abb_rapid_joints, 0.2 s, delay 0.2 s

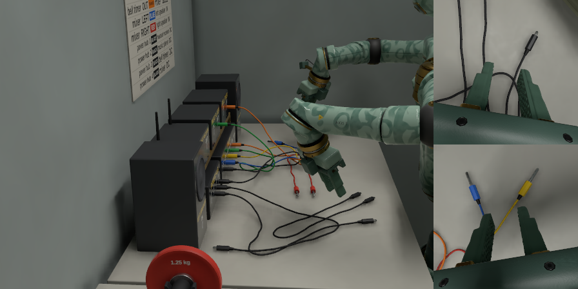R joints 99 29 -86 108 102 -119 136, 559 -124 114, 41 -15 -90, -34 -94 0, 30. L joints 113 103 -103 114 153 -124 -73, 292 452 90, -28 -35 -89, -78 63 0, 30. Torso joints 227. Base. Camera -57 1758 622, 43 -85 -30, -90 -44 -4
T_ROB_R: MoveAbsJ [98.8,29.5,-85.7,108.2,101.7,-118.9,136.3], vmax, fine, tool0;
T_ROB_R: g_MoveTo 29.8;
T_ROB_L: MoveAbsJ [112.7,102.7,-103.3,113.6,153.3,-123.6,-73.4], vmax, fine, tool0;
T_ROB_L: g_MoveTo 30.5;
Set_torso [227.5];
Set_base [0.0,0.0,0.0];

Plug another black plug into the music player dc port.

T_ROB_R: MoveAbsJ [98.6,29.5,-85.6,108.0,101.4,-118.7,136.1], vmax, fine, tool0;
T_ROB_L: MoveAbsJ [114.5,108.1,-111.3,120.7,144.9,-124.2,-86.4], vmax, fine, tool0;
Set_torso [228.3];
Set_base [0.1,0.1,0.0];
